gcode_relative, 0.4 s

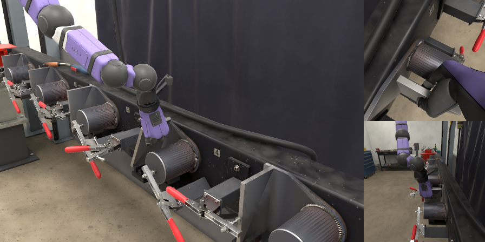R 437 270 969, -71 30 -64, 68 5 -73, 7, tips 13 36 122, 21 57 122, 10 59 125, -12 60 121, -27 73 108. Base. Camera 1280 -346 1436, -70 61 -38, 65 76 0

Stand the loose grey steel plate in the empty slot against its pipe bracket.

G91 G1 X-1.2 Y5.5 Z-5.2 A-1.4 B-0.6 C0.1 S0.0
